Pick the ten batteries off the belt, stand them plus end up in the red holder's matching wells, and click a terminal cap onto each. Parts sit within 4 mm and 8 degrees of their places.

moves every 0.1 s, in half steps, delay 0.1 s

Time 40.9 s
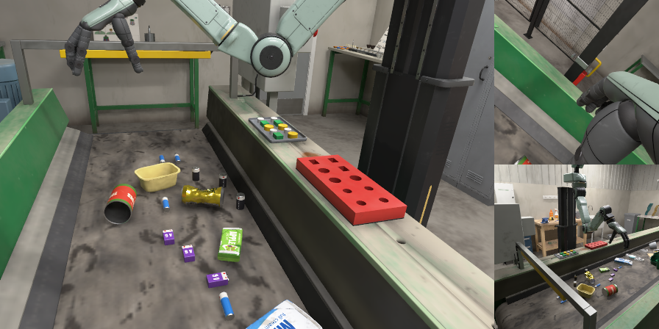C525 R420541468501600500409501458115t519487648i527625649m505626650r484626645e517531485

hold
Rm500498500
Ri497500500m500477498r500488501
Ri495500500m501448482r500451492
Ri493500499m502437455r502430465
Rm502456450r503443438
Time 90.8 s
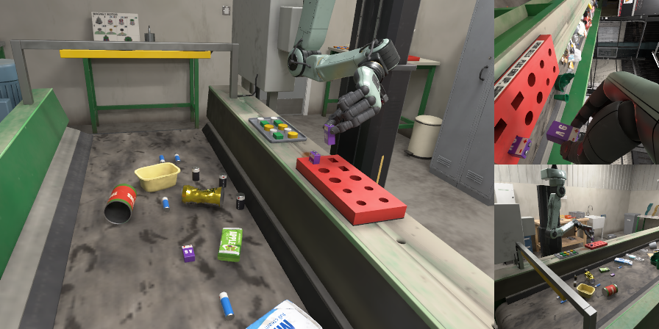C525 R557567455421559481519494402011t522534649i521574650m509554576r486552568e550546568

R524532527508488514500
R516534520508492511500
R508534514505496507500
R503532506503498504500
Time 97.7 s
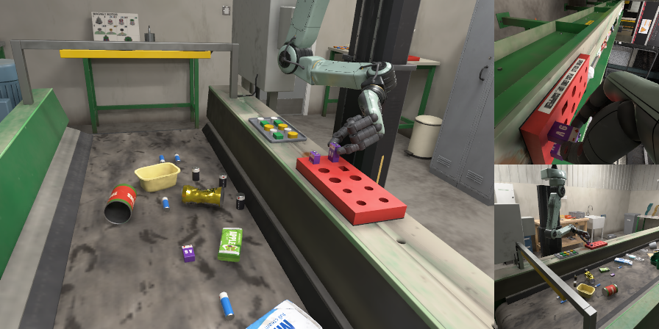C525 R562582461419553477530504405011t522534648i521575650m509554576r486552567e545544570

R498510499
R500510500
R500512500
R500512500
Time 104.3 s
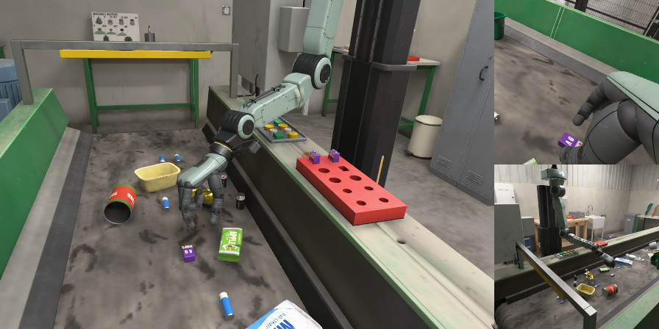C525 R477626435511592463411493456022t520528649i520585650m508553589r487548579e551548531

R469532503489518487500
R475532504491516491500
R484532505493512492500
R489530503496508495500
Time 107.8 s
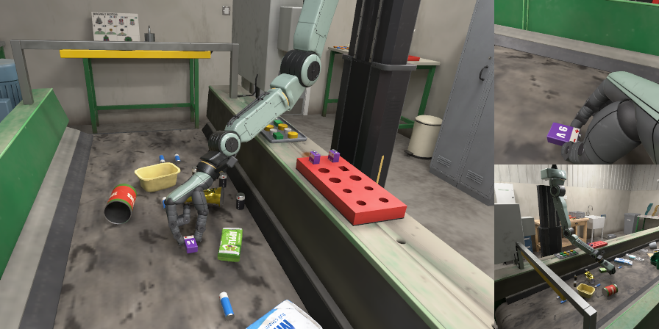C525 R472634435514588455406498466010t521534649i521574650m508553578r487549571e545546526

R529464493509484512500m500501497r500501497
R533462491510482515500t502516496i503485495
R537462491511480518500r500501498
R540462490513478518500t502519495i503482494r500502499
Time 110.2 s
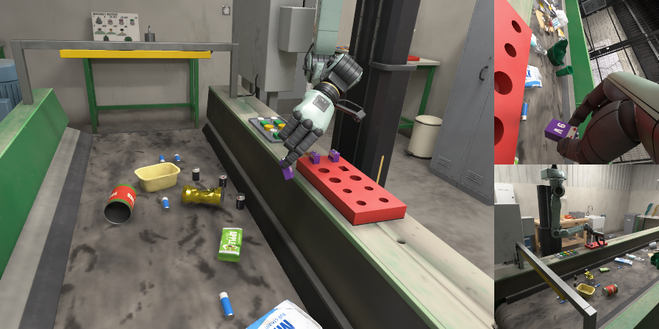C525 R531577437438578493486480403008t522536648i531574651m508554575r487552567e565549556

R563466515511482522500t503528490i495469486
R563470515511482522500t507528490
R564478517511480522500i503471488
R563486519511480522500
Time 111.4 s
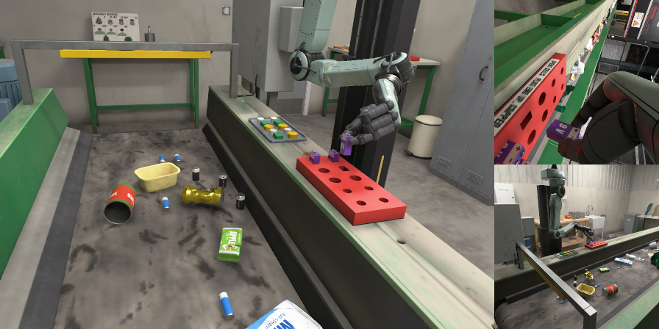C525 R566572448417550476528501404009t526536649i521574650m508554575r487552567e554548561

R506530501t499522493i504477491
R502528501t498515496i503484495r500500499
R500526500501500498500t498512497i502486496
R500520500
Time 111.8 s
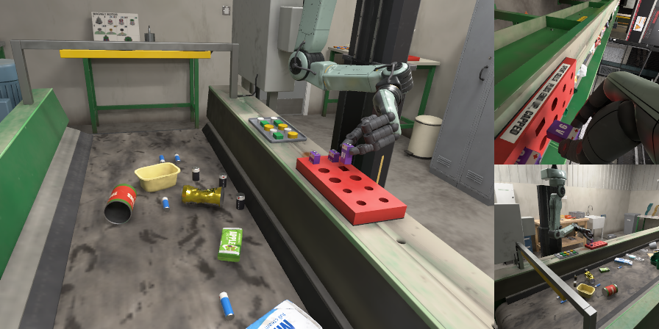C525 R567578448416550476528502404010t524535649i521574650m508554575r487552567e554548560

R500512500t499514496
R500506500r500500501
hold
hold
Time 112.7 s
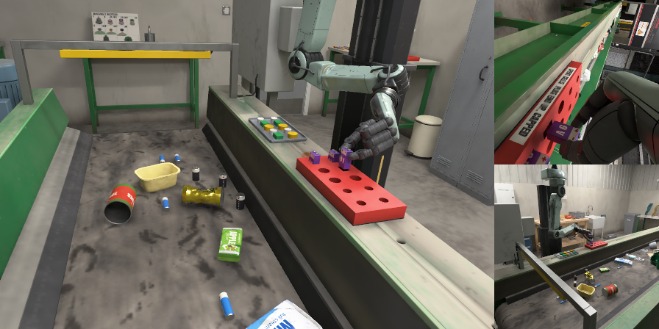C525 R566579448420554474535506406010t523535649i521574651m508554575r487552567e553547563

R498500499t500519494i504480493
R498504499t500522493i504477491
R500504500t500521494i503480493
R499504502t500514497i501487496r500500499
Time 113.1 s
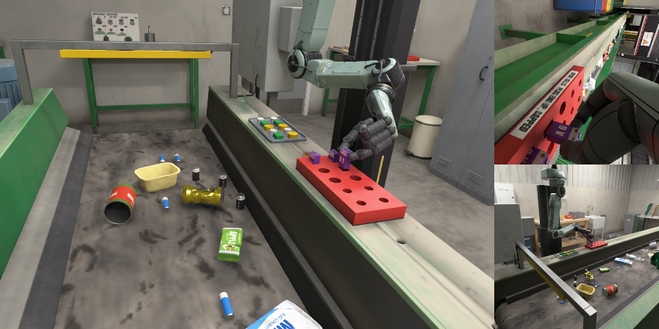C525 R566580448422556473538507408010t522535649i521574650m508554575r487552567e553547565

hold
hold
hold
R503498499498502499500t500511497i502489497r500500501
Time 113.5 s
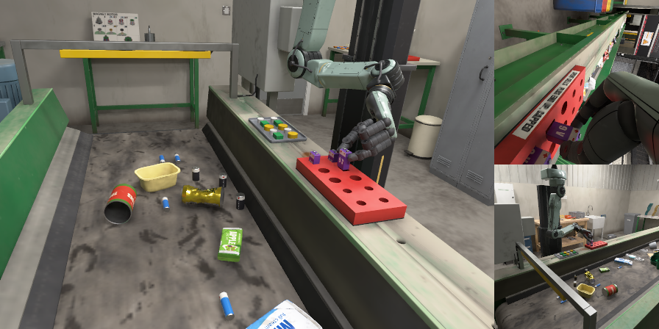C525 R566580448422556473537507408011t522534649i521574650m508554575r487552566e553547565

Rt499509497i501491497
R501496498499504497500t499508498i501492498
R501496498499504497500t500507498i501493498m500500501
R501500498498502499500i501494499m500500502r500499501
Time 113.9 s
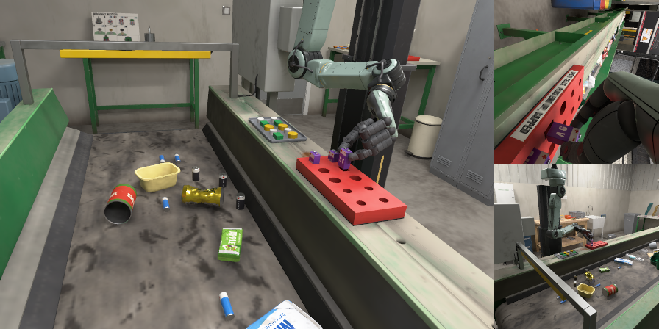C525 R566580448422557474535506407011t521534649i521574650m508554576r487552567e553547564

R501502498r500499502
Rt501506499m500499503r500499502
Rt500505499r500499502
R502500501m500500503r500499502
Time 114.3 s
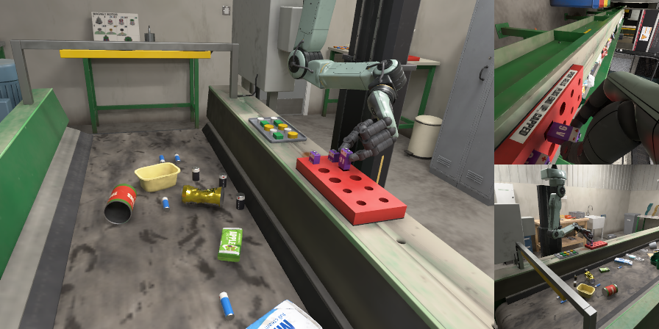C525 R566580448422557474535505406011t522534649i521575651m508553579r487551570e554547564

Ri501494498m500500502
Rr500500501
R500500500498500499500i500495498m500500501r500500501
R499500502494500499500t500505499
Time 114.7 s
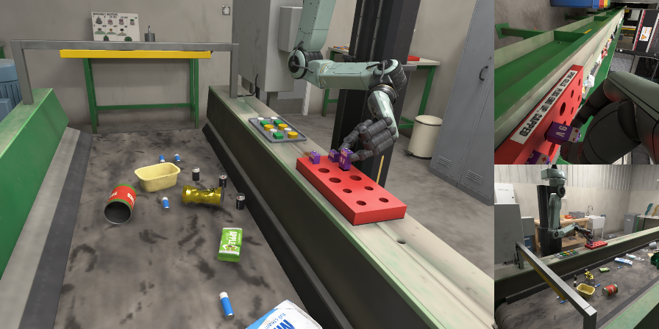C525 R566580448422557474535505406011t522534649i521575650m508553581r487550571e553547564

R499500502494500499500m500500501
R499500502496500500500
R499502502
R500502500498500499500
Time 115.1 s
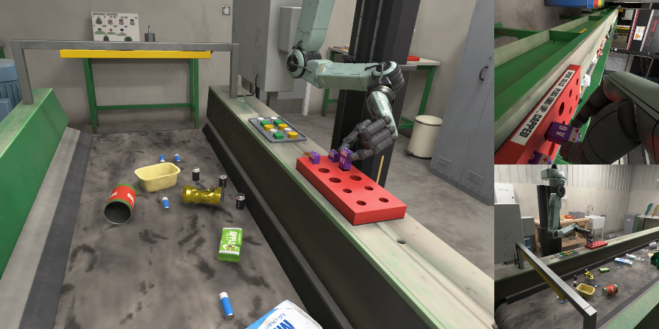C525 R566580448422556472535501406011t522534649i521575650m508553581r487550572e552547565

hold
R500500500
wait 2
R500498500502502501500t500502500i500497500
Rt499500500i500499500
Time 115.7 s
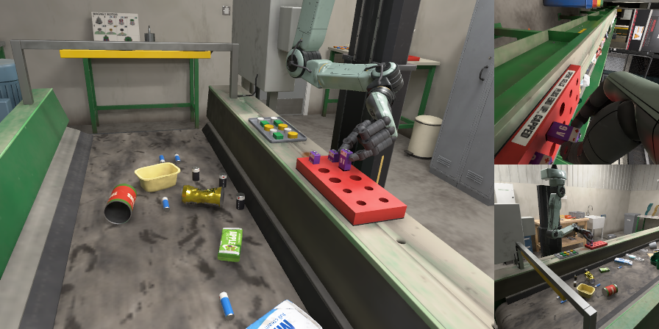C525 R566580448422556472535501406011t522534649i521575650m508553581r487550572e552547565

R499498497502504501500t500501500i500499500
R498500499503504502500
hold
R500500500
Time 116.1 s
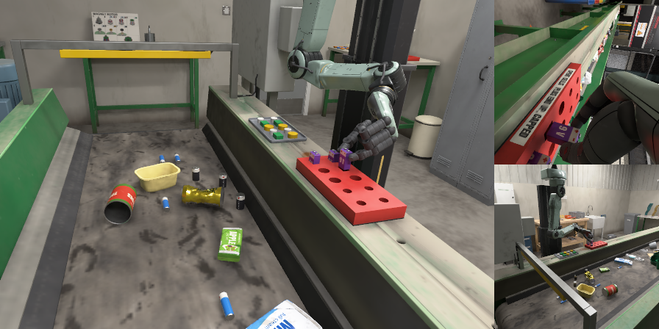C525 R566580448421556475533503405013t521533649i521576651m508553581r487550572e553547563

R500500500
R500502500
Ri500498499
Rt500502499
Rt500503499
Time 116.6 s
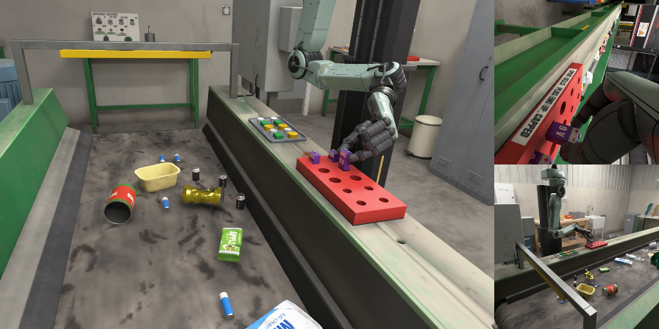C525 R566581448421556475532503405012t521533649i521575650m508553581r487550572e553547563

hold
hold
Rt498503499i500497499m499499508r500498508
R500502500t499506499i501494499m500499506r500498506
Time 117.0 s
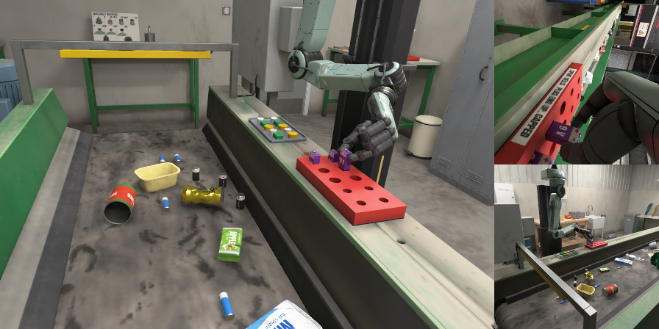C525 R566581448421556475532503405012t521533649i521576650m508553582r487550572e553547563

Rt499507499i501492498m500500499r499500500
R500502500t500508499i501491498m500500496r500500496
R500504500i501492498m500500496
Rt501506499i501495499m500500496r500501497
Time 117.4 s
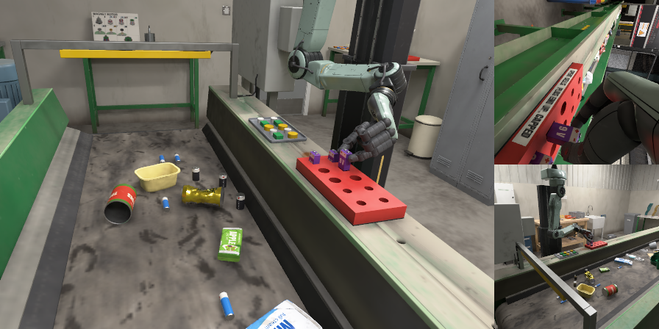C525 R566581448421556475532503405010t520534649i521574650m508552583r486548574e553547563

Rt501505499i500496499r500501497
Rt501503499i500497499m500501499r500501498
Ri500497499m500500502r500500501
Rt501502499i500498499m500500503r500500503
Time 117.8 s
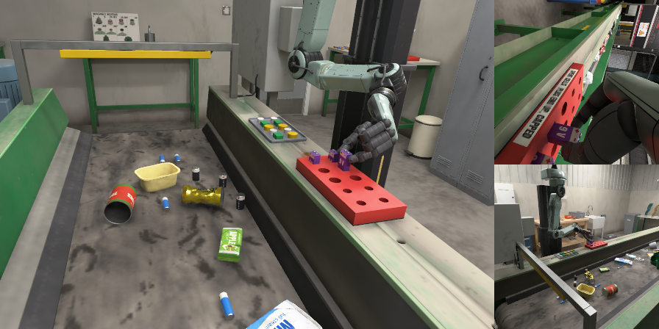C525 R566581448421556475533503405011t520534649i521575650m508553581r486550572e553547563

Rt501502500m500500503r500499504
Rt502503500i501496499m500500503
Rt502507499i501493499m499500500r500500499
R501500498t502508498i501492498m500500497r500501497
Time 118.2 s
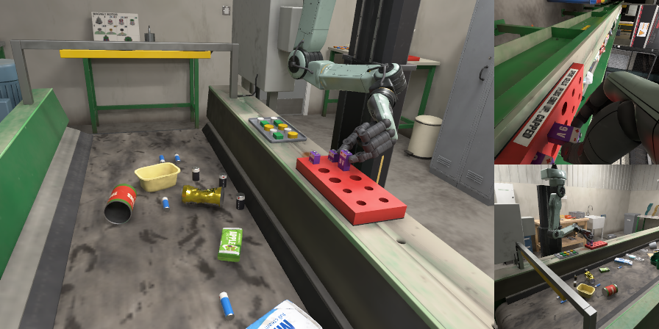C525 R566581448421556475532503405011t520534649i521575650m508552584r486549575e553547563

Rt502507498i501493498
R501502498t501505499i500495499m500500497r500501497
Rt500504499i500496499r500500499
Rm500501500
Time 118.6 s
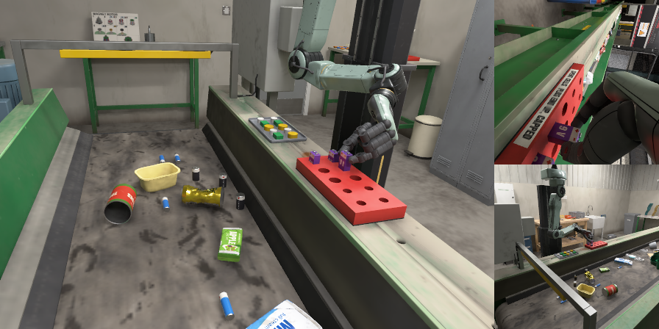C525 R566582448421556475532503405011t521534649i521575650m508553580r486550571e554547563

R500500500m500500501r500500501
Rt500504499i500497499m500500502r500500502
hold
Ri500496499
R500500500t501505499i501494499
Rt501506499i501493498m500500499r500500499
R500504500m500500498r500500498
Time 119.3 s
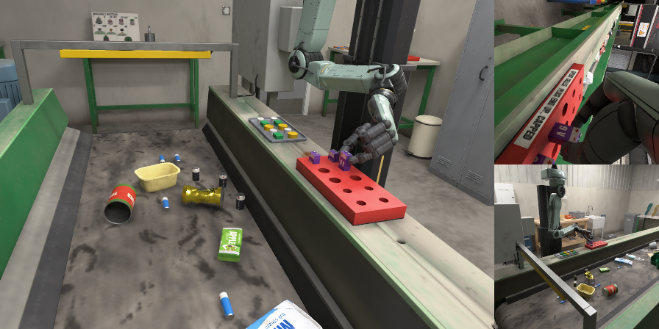C525 R566582448421556475532503405011t521534649i521575650m508553581r486550573e554547563

R500508500i501494499
R500508500t500506499
R500506500r500501499
R499508502t500505499i500495498
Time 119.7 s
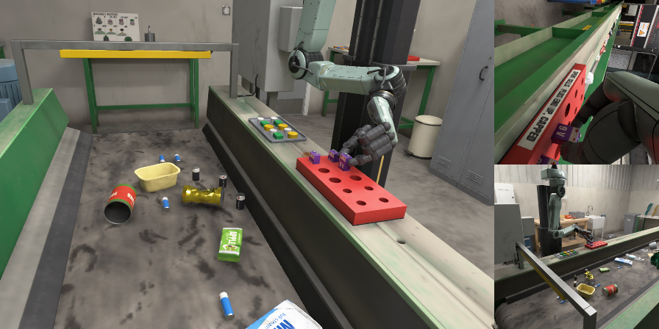C525 R566583448421556475532503405011t521534649i521575651m508553580r486550571e554547563

R499508502t500504499i500496499m500500501r500500501
R500508500t499503499i500497499m500500502r500499502
R500506500m500500503r500499503
Rt499502500m500500503r500499503
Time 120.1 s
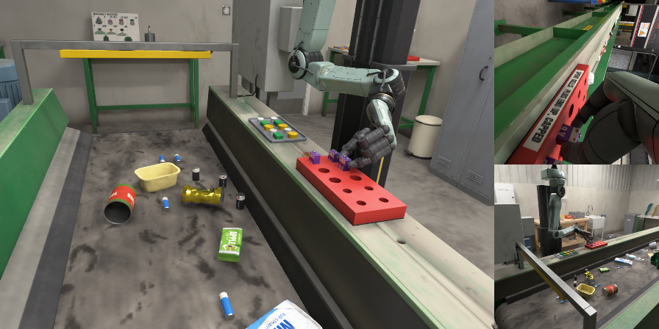C525 R566585448421556475532503405011t521533649i521575650m508552582r486550573e553547563

R502502501t500503499m500500503
Rt500505499i500496499m500500501
R500500500
Rt500503499i500497499m500500499r500500499
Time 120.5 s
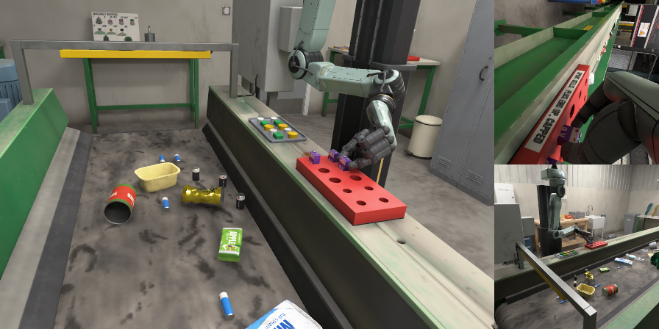C525 R566585448421556475532503405011t521533648i521575650m508552584r486549575e553547563

Rt500501500i500499500r500500499
Rt500499500i500501500m500500501r500500501
Rt500499500m500500501r500500501
Rt500499500i500501500
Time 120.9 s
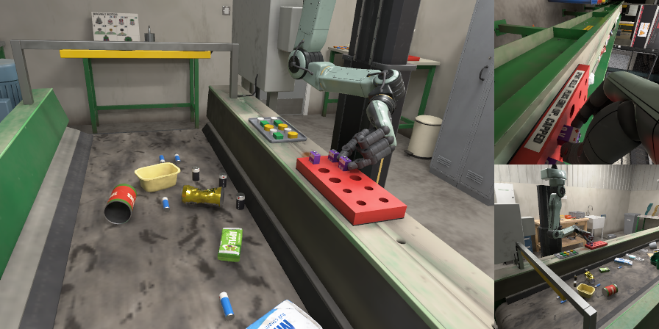C525 R566585448421556475532503405013t521532649i521576650m508552584r486549575e553547563

Rt500499500i500501500
Rt500497500i499503500
Rt500496500i499504500
Rt500497500
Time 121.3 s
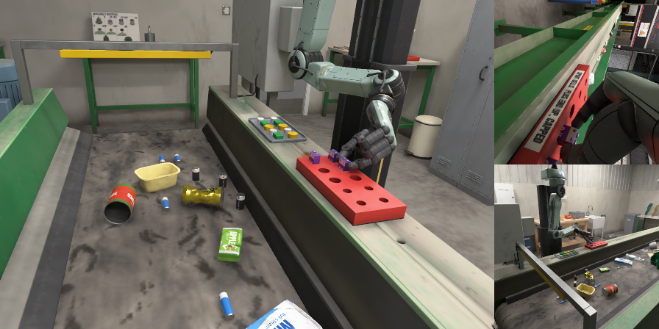C525 R566585448421556475533503405017t521529649i520579650m508552585r486549575e553547563

Rt500499500i500503500m500500502r500500502
R500498500t500501500
R500494500
R502488501m500500501
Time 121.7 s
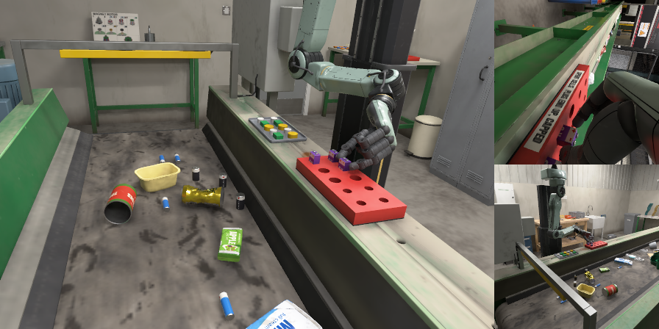C525 R566585448421556475533503405019t520529649i520582650m508552586r486549577e553547563

R502480501t499501500m500500502r500499502
R504472500
R504466500m499500502r500500502
R504466500
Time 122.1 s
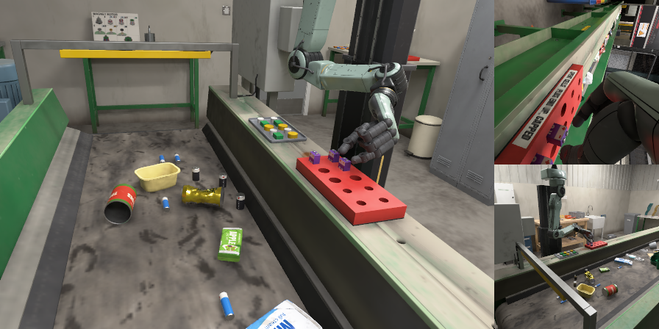C525 R567579448421556475533503405018t520530649i520582650m508552588r486548579e553547563

R503480499
hold
R500500500500502500500
hold
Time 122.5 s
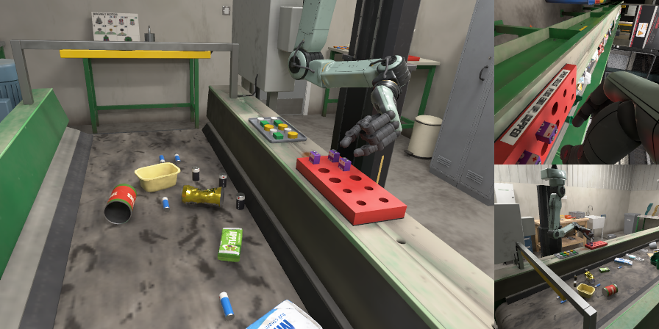C525 R567576448421556475532503405018t520530649i520582650m508552589r486549579e554547562

hold
R494496499501502498500t500501500i500499500
R487492499502504497500t500503500i500496499
R472488501501510494500t500507499i500492498m500500497r500500497
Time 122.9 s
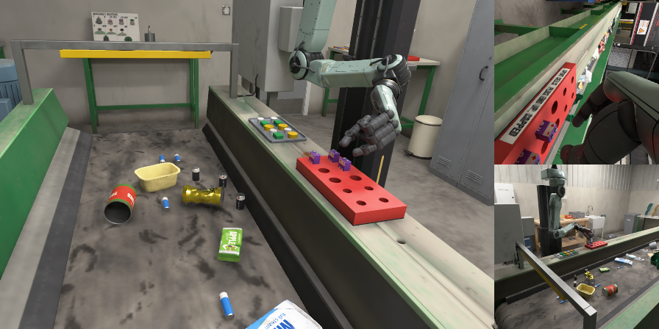C525 R566576448421557477530503405016t520531649i521581650m508552589r486549579e554547562

R457484499500516491500t500501500i499500500m500500501r500500501
R442484497501520489500r500500501
R431486500502524488500
R426494505501526487500t500498500
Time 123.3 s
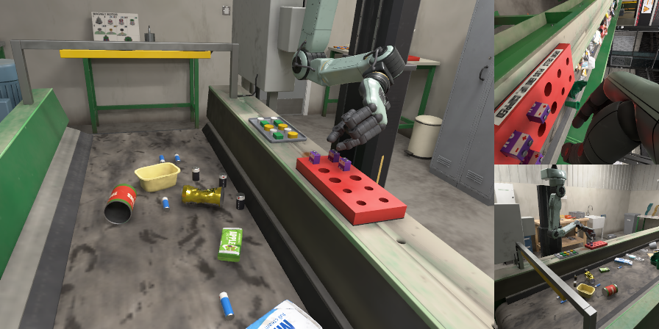C525 R554573448424564489516503401015t520533648i520581650m508552590r486549580e558548562

R424498505501526487500
R424504505502526485500
R425510506502526485500
R426518509502526485500
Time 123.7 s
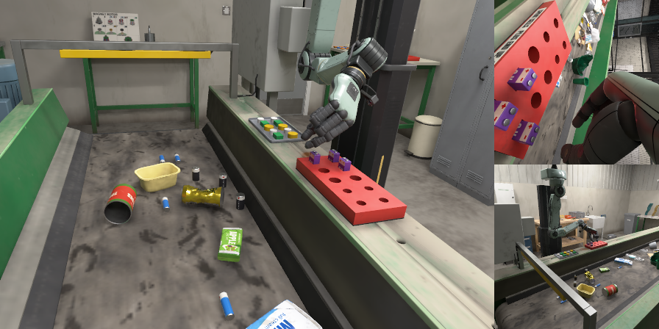C525 R537574450432573505496503400016t520531648i520581650m508552590r486549580e563548561

R427524512500526484500
R428528515500526484500
R427532516498524483500
R427534516496524482500
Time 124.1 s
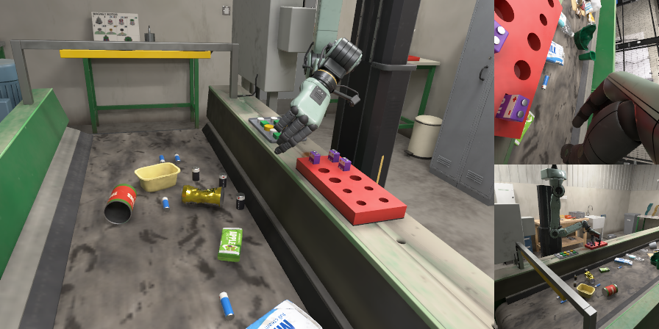C525 R521581454445582517478505403016t520531648i520581650m508552590r486549580e567549558

R427536516495524484500
R427536516495524484500
R427536519494524483500
R427534524491524483500
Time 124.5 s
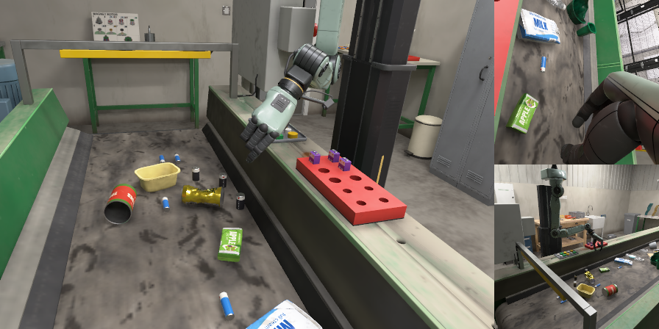C525 R506589458461589522461506408016t520531648i520581650m508552590r486549580e568549553

R429532529490524485500
R430530532487524486500
R430532532487522486500
R429534533487522486500
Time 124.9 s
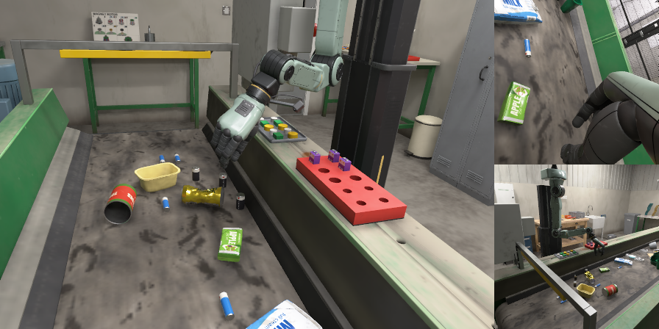C525 R490597465477595520445504416016t520531648i520581650m508552590r486549580e568549549

R430536534486524488500
R436536533484524487500
R440534533484522489500
R439532535484522489500
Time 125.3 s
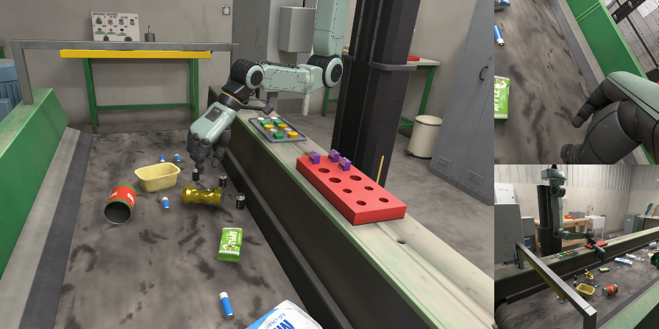C525 R476605472491599511432502427016t520531648i520581650m508552590r486549580e565549545

R440534538484522489500
R440534538484522491500
R443532537484524491500
R447532537483524490500
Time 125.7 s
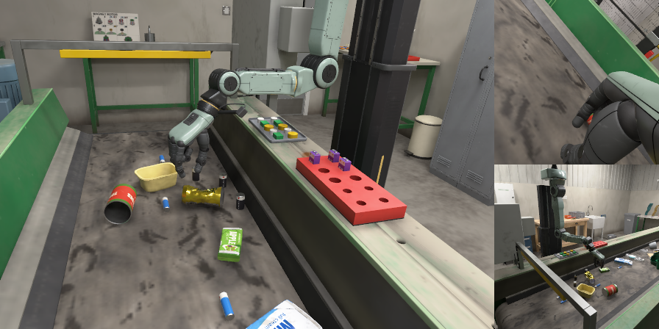C525 R463612479501600499420500440016t520531648i520581650m508552590r486549580e560549542

R447534537482522492500
R451538539483522493500
R453538540483524493500
R458542538484522491500
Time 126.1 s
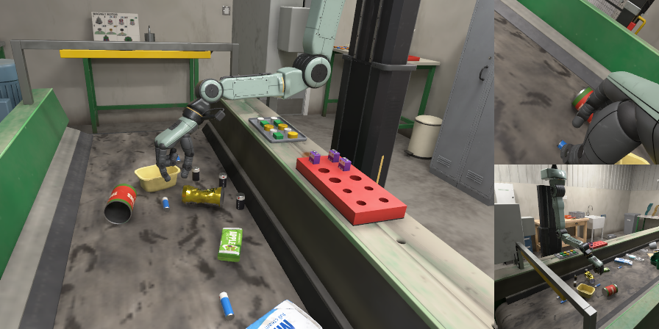C525 R451622488508598482410499457016t520531648i520581650m508552590r486549580e553549541

R461542538486520492500
R469542531489518496500
R478540522492514498500
R487536516497510498500
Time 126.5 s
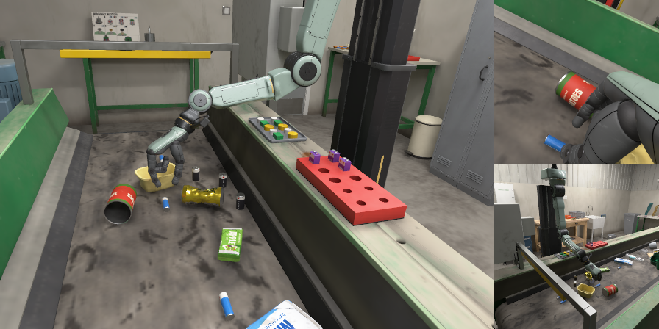C525 R445630493509596473405500467016t520531648i520581650m508552590r486549580e546548541

R492534510498506499500
R497532505
R499530502
R501530498
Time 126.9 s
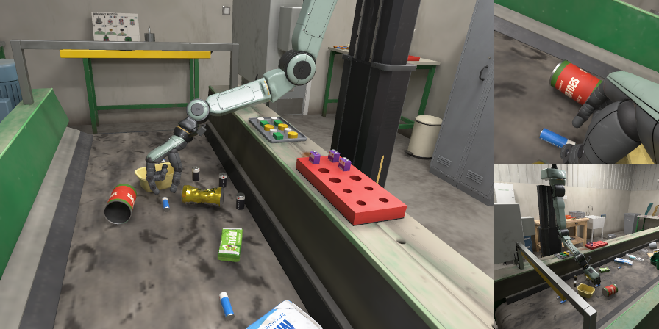C525 R444637495509596472405501470016t520531648i520581650m508552590r486549580e542547540

R501530498
R500526500
R502520501
R502514501
